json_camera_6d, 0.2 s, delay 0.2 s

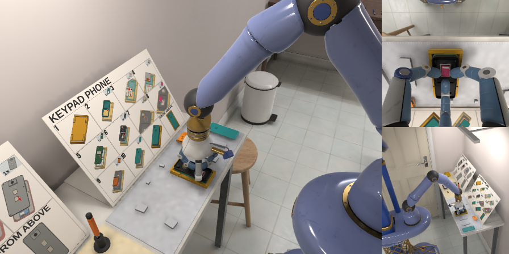R 20 132 830, 0 76 65, -85 34 -39, 18, tips 0 -18 133, 16 10 133, -12 7 131. Base. Camera 1467, -1 -76 -65
{"arm": {"position": [0.020, 0.132, 0.830], "rotation": [0.523, 0.557, -0.645, -0.852, 0.344, -0.395], "gripper": 0.018, "thumb": [0.000, -0.018, 0.133], "index": [0.016, 0.010, 0.133], "middle": [-0.012, 0.007, 0.131]}, "base": [0.000, 0.000, 0.000]}

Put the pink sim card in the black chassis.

{"arm": {"position": [0.020, 0.131, 0.829], "rotation": [0.523, 0.557, -0.645, -0.852, 0.344, -0.395], "gripper": 0.021, "thumb": [0.000, -0.019, 0.133], "index": [0.017, 0.010, 0.133], "middle": [-0.016, 0.009, 0.132]}, "base": [0.000, 0.000, 0.000]}
